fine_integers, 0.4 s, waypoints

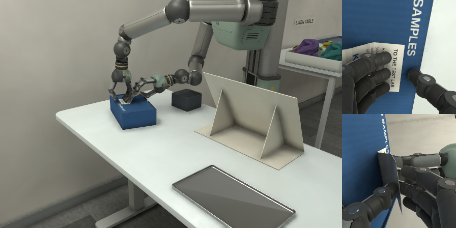R 548 -18 875, 97 7 -22, 22 -1 97, 0, tips 0 -9 147, 23 11 147, 0 7 145, -23 11 147. L 635 -9 848, 7 0 -100, 99 9 7, 22, tips 0 21 145, 23 -18 146, 0 -18 146, -23 -19 146. Base. Camera 837 1413 1361, -28 -88 -38, -95 30 2
54761,-1776,87534,13527,14210,11618,0,0,-917,14675,2303,1120,14661,0,655,14544,-2303,1126,14658,63459,-950,84774,20898,22833,746,2214,0,2137,14488,2303,-1849,14554,0,-1847,14557,-2303,-1864,14560,0,0,0

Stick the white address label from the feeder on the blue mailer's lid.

54786,-1760,87536,13532,14212,11620,0,0,-587,14535,2303,1108,14665,0,505,14485,-2303,1113,14662,63581,-898,84092,20876,22816,815,2575,0,2150,14484,2303,-2184,14764,0,-2174,14762,-2303,-2104,14724,7,-3,1
